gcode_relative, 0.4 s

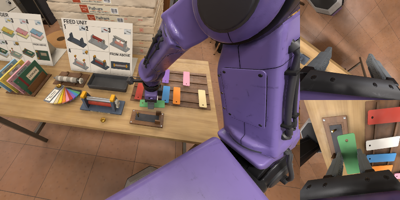R 411 -190 95, 0 0 -100, 87 -50 0, 39. L 371 416 253, 0 0 -100, 0 100 0, 94. Base. Head -27 56. Camera 113 -32 617, 50 -25 -83, -45 -89 0

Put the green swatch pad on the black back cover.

T1 G91 G1 X-15.5 Y27.3 Z-8.6 A-0.1 B0.2 C-2.9 S34.3
